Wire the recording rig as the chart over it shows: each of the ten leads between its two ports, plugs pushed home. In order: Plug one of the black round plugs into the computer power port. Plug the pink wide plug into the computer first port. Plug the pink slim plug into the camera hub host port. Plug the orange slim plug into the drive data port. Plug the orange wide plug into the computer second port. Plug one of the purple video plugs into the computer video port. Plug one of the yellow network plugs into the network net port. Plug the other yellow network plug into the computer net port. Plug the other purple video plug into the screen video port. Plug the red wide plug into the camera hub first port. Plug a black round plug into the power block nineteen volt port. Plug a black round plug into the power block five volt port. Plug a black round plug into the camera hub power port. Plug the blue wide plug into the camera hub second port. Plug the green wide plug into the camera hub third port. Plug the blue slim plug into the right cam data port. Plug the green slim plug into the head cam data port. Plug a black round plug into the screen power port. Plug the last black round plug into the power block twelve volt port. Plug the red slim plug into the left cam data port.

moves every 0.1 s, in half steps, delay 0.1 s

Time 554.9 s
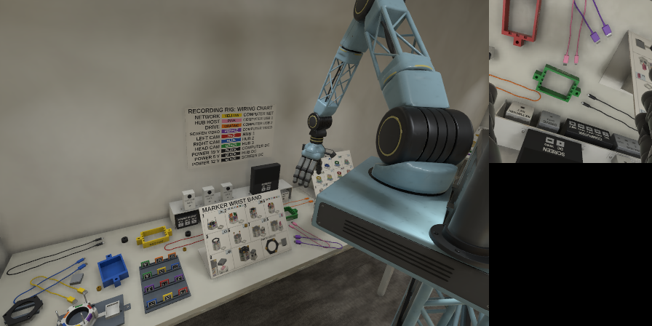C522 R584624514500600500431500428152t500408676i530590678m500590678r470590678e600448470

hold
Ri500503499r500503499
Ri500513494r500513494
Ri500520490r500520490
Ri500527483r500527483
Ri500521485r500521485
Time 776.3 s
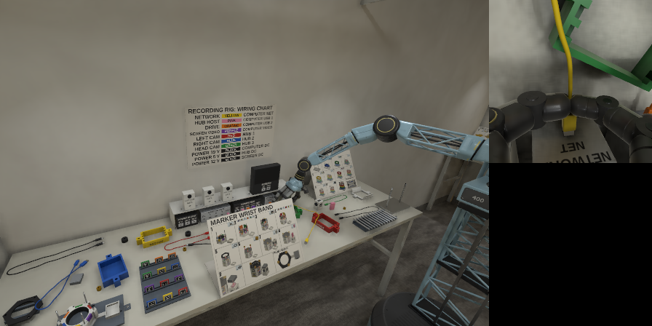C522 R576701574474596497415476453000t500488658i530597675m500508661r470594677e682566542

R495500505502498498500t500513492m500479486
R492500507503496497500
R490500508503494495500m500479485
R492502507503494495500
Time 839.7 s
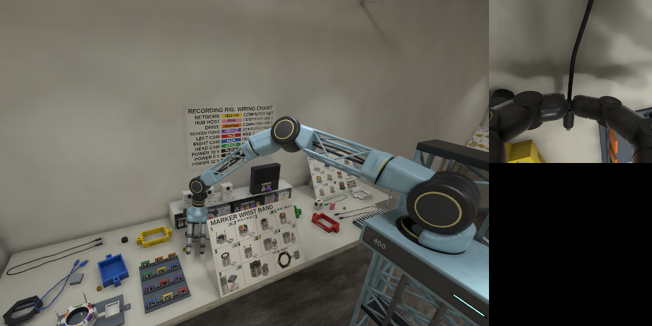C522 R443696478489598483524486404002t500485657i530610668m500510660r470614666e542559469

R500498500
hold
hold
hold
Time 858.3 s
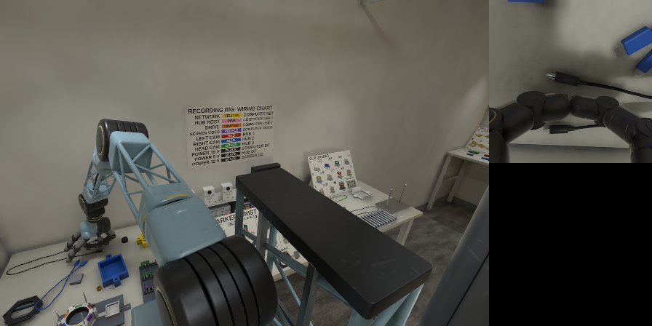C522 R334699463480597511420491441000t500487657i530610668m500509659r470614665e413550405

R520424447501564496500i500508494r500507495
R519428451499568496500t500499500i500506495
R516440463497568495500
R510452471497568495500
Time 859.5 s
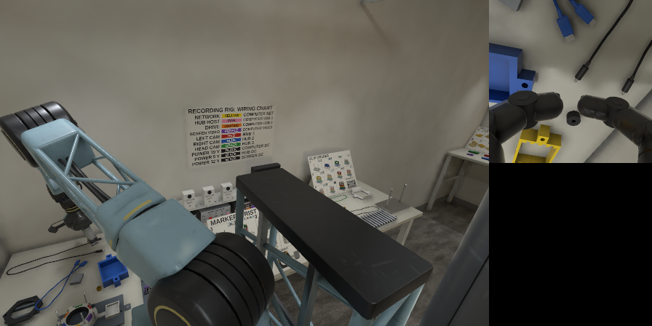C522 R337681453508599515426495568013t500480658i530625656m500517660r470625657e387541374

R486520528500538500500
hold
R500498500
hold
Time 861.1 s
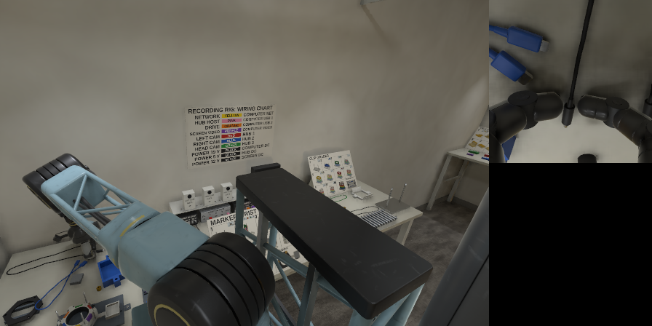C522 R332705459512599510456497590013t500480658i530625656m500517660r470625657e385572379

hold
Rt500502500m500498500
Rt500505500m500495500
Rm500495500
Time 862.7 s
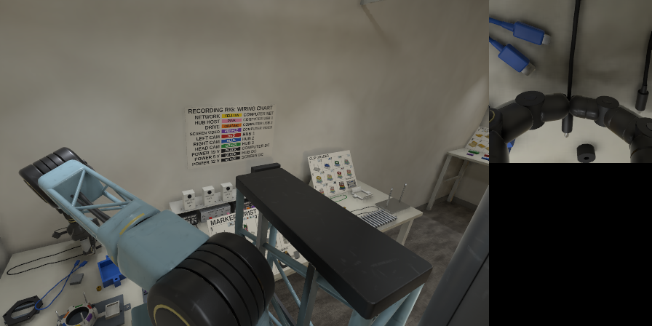C522 R332700459512599510456496590000t500487658i530613667m500508660r470612667e385567379

R500480500i500497502m500497498r500498501
Ri500501499r500501499
Rm500497499r500501499
Rr500501499
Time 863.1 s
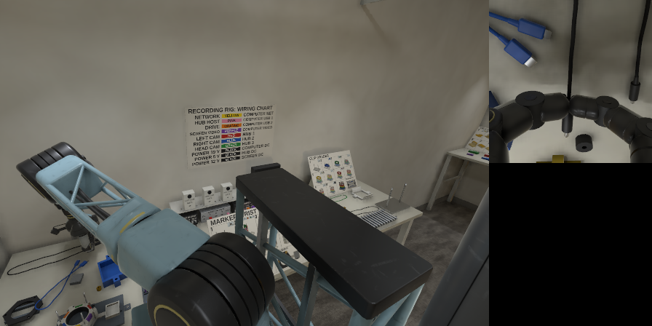C522 R331696459512599510456496590000t500487658i530609669m500508660r470609669e385564378

R500492498i500500499m500496498
R500460498500496498500t500504498i500496502m500494496r500497502
R497424495500492498500i500493504m500493496r500492505
R495400493502480498500t500505498i500492505r500492505
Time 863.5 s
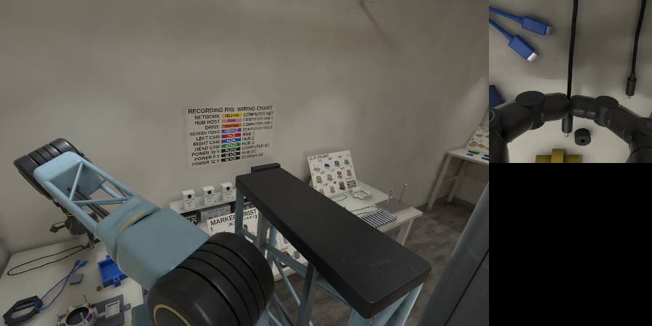C522 R331691459513599510454496589000t500487658i530608669m500508660r470608670e385561378

R494392489505468497500i500492505r500493504
R494386482505458497500t500506497i500492504m500491495r500495503
R495380476505450495500t500506496m500489493r500496502
R497374477507444495500t500507496m500487493r500497501
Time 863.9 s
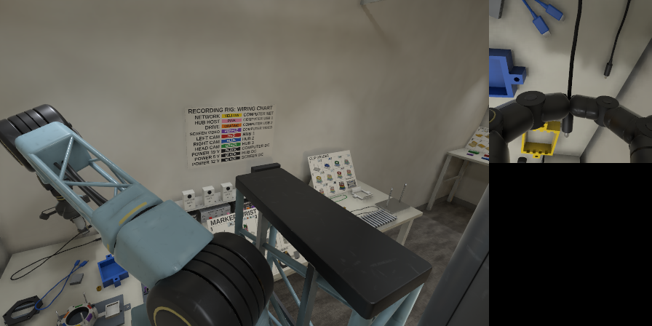C522 R330667456510598517433494574000t500487658i530598675m500508660r470599675e386540372

R497374477507442495500t500508495i500498501m500486492
R497378485507446495500t500509494m500485490r500498501
R497382495507450497500t500510494m500484490r500498501
R495380503508452500500
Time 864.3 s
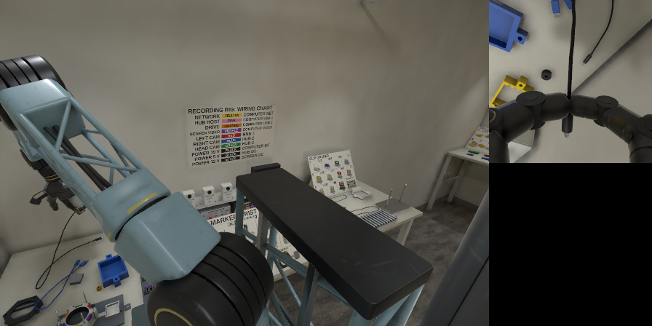C522 R329641453503597526409493540000t500487658i530595676m500508660r470596676e392515364

R496374509508454500500i500499500
R493374513508456500500
R491376514508456500500
R490380516508458502500
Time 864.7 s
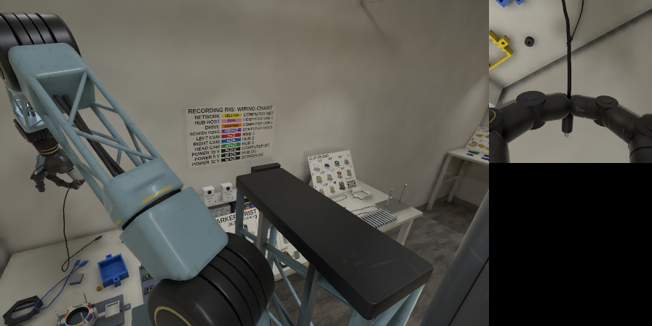C522 R328617454494595531401491510000t500488658i530594676m500508660r470595676e404498361

R493380515506458501500
R495378513505462503500
R497376514505468503500
R501376516505474503500
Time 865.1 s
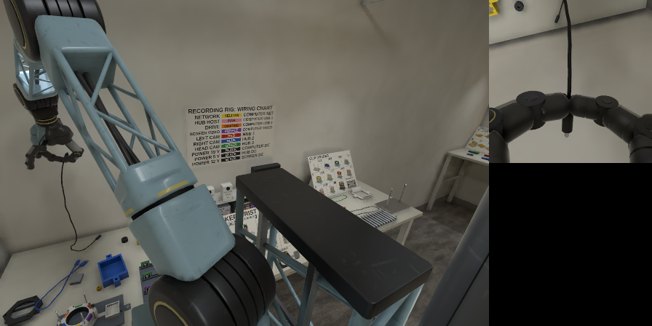C522 R326588458482593533404490475000t500488658i530594676m500508660r470595676e417486361

R503378523505480503500
R506380530503488503500
R506382530503492503500
R506382528504492501500
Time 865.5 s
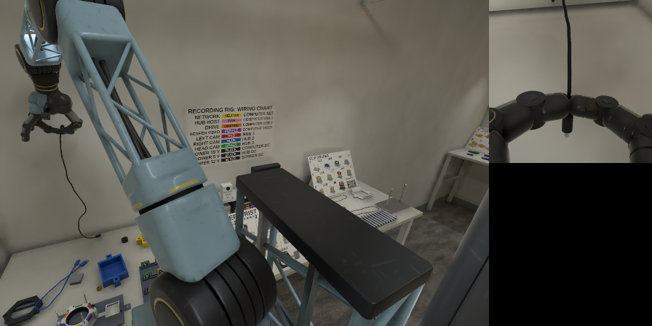C522 R327562463476591533408489462000t500488658i530594676m500508660r470595676e426480362

R507382524504492501500
R510388512503492503500
R515402495502494502500
R525422469502496500500
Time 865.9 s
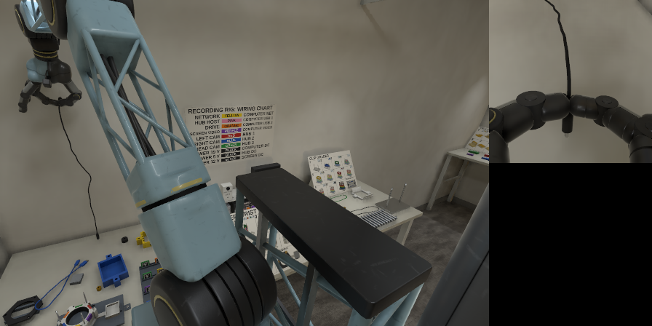C522 R328537467473590534411489456000t500488658i530594676m500508660r470595676e430478363

R533442444
R540466419502498500500
R548482402
R550492392
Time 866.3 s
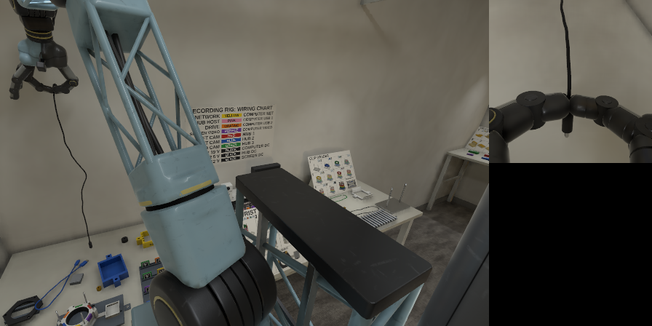C522 R336527454471589535412489454000t500488658i530594676m500508660r470595676e438468353

R550496392
R534500427
R515500470
hold
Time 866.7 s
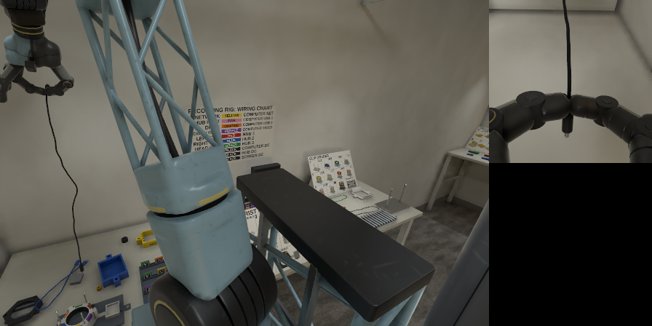C522 R345526435471589536412489454000t500488658i530594676m500508660r470595676e452458337

hold
hold
hold
B496500500
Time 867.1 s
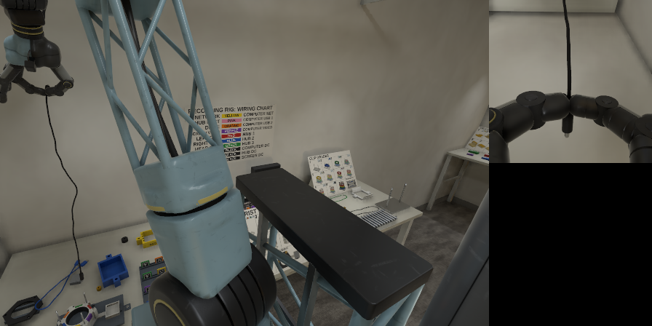C522 R344526435471589535412490454000t500488658i530594676m500508660r470595676e452458337

B489500500
B480500501
B471500501
B463500500
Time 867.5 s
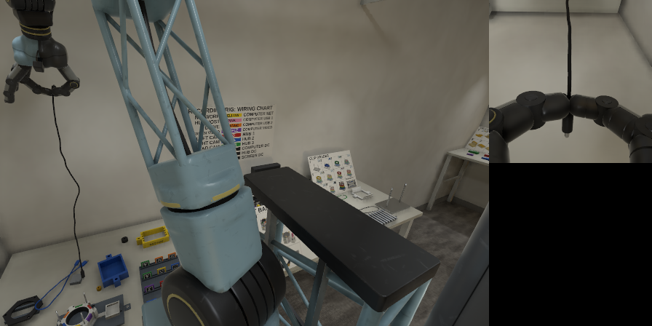C522 R349526438472589535412490454000t500488658i530594676m500508660r470595676e456458339

B456500500
B450500501
B444500501
B439500501
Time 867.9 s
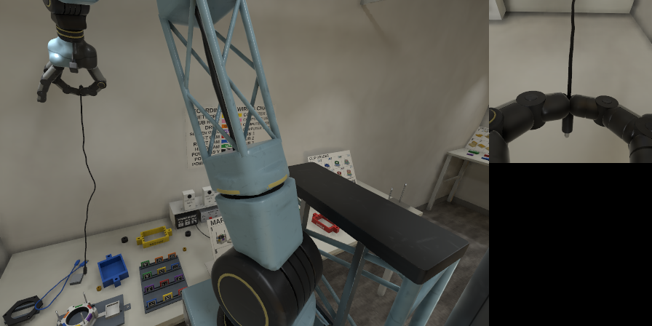C522 R367526447472589535412490454000t500488658i530594676m500508660r470595676e472458347

B434500501
B431500501
B429500501
B429500501
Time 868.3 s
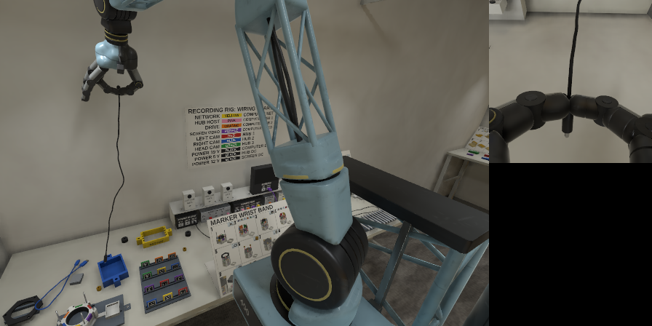C522 R392526460471589535412490454000t500488658i530594676m500508660r470595676e497458360

B429500501
B429500501
B431500501
B435500501
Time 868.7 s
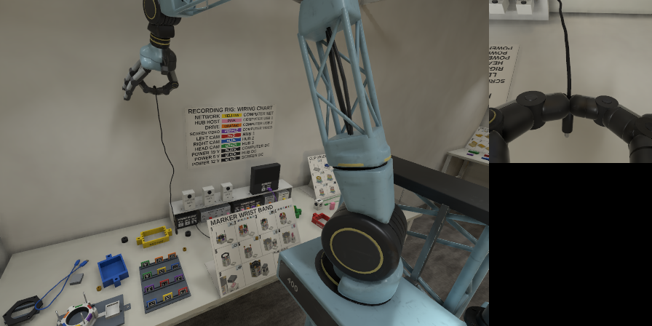C522 R418526474471589534412490454000t500488658i530594676m500508660r470595676e524458374

B440500501
B444500501
B450500501
B457500501
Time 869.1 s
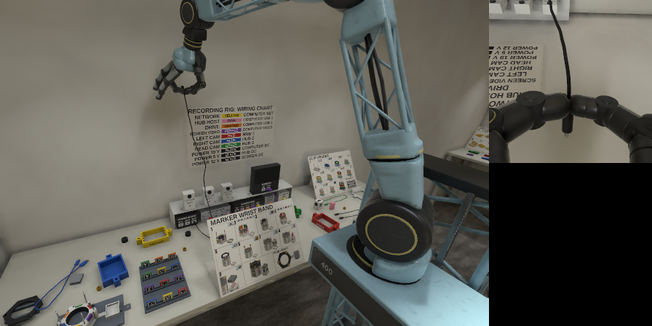C522 R441526485471589534412490453000t500488658i530594676m500508660r470595676e547458386

B465500500
B472500500
B480500500
B489500500
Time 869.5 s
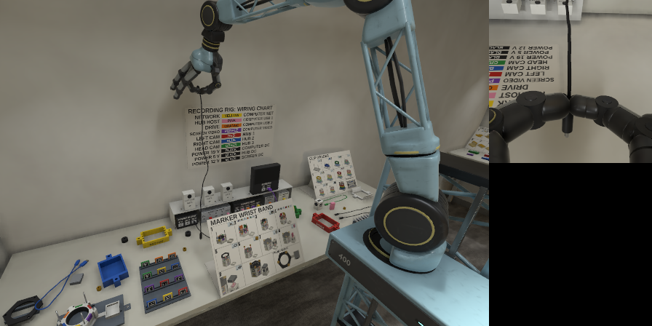C522 R453526492471589534412489453000t500488658i530594676m500508660r470595676e561458394

hold
hold
hold
hold
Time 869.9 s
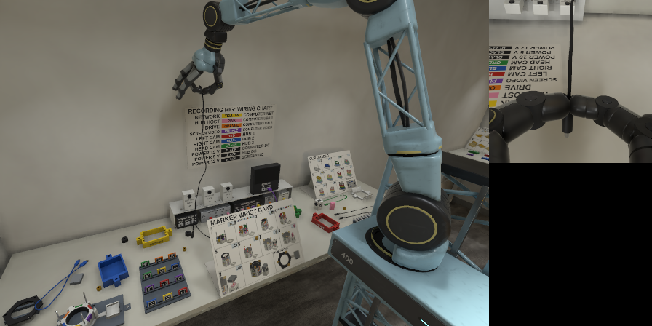C522 R454526492471589534412490453000t500488658i530594676m500508660r470595676e563458395

hold
hold
hold
R504524501
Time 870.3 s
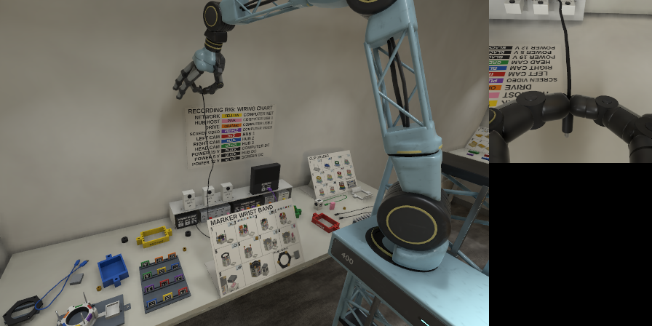C522 R454526492471589534412490453000t500488658i530594676m500508660r470595676e563458395

R503550503500502500500
R502562500
R501562496
R501566488
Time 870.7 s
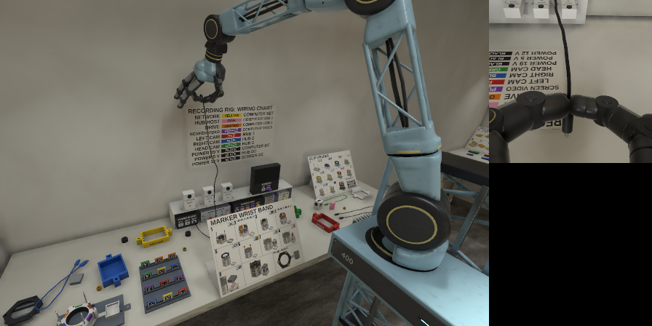C522 R455535493472589535412490454000t500488658i530594676m500508660r470595676e562458395

R494570478
R487574465
R484576450
R484576433
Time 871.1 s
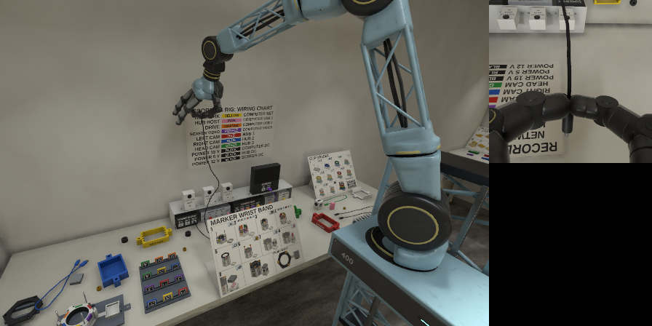C522 R453552487472589535412490454000t500488658i530594676m500508660r470595676e561459395

R481574424
R477574424
R477576426
R479574426
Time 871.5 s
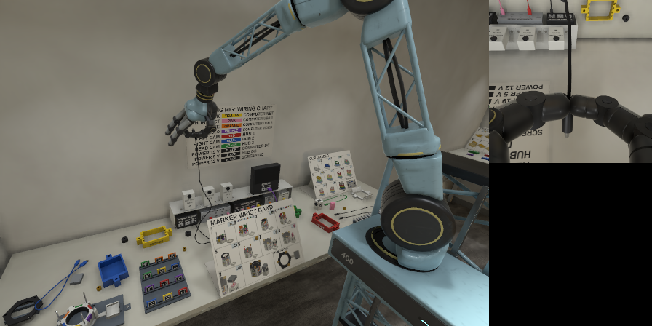C522 R449568471471589535412490454000t500488658i530594676m500508660r470595676e557459391

R483572425
R486572423
R490576422
R496578423
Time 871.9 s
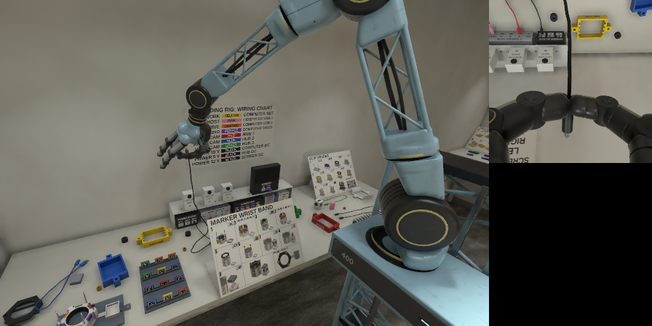C522 R445584455471589535412490454000t500488658i530594676m500508660r470595676e552460386

R504578423
R516574426
R523572429
R534572448
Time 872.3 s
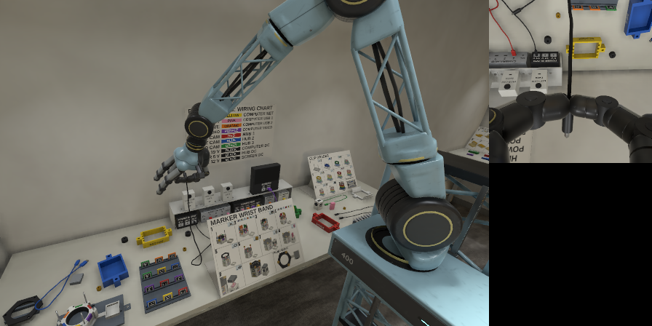C522 R446599441472589535412490454000t500488658i530594676m500508660r470595676e545462379

R541574470
R539576500
R529576527
R512578550
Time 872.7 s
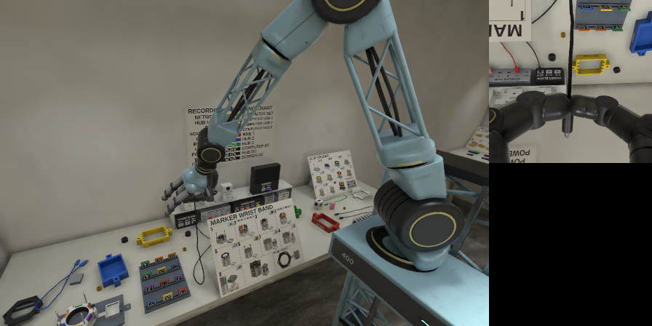C522 R454615434471589535412490454000t500488658i530594676m500508660r470595676e539465374

R496578567
R480576573
R472574574
R466566574
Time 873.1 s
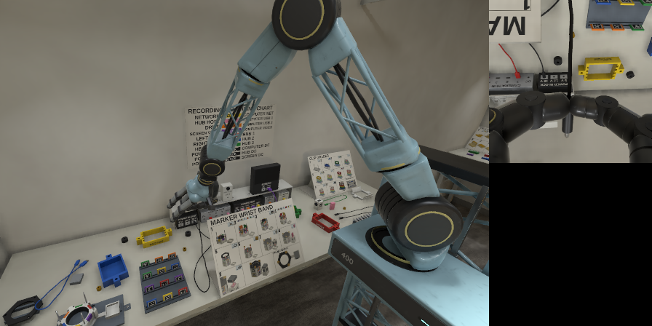C522 R453634449472590535412490454000t500488658i530594676m500508660r470595676e524475382

R459558577500500502500
R455554578
R453552578498500502500
R457548567494498501500
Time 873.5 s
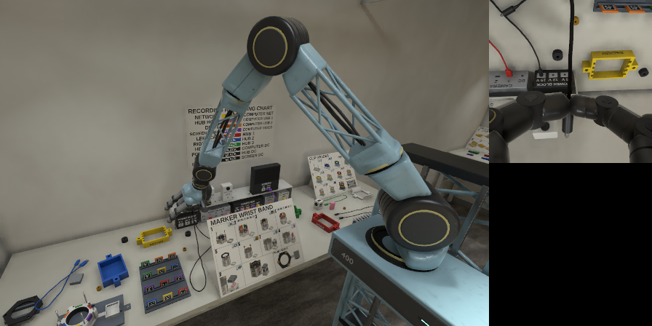C522 R444647465472590534411490455000t500488658i530594676m500508660r470595676e514488397

R463546558490498500500e503552601
R469548551486498499500e507554600
R473554541482498498500e516560608
R478560538480496498500e522568609
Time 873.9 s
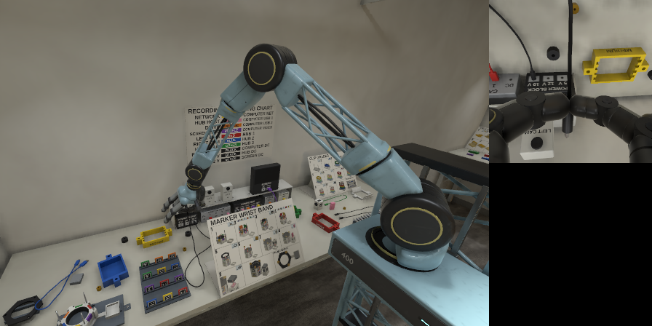C522 R436658477474593526412488455000t500488658i530594676m500508660r470595676e513500418

R481564539476496497500e522578607
R480572537472496496500e520594607
R479580539470494498500e516610599
R482586537470494498500e506618579
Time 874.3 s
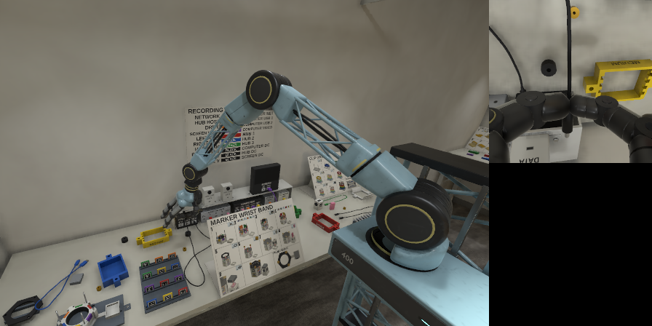C522 R431673484477597509412483455000t500488658i530594676m500508660r470595676e516517440

R481584533472494498500e492620556
R480580528478494497500e486618538
R482576525484496499500e491612533
R488568520490498500500e495594523
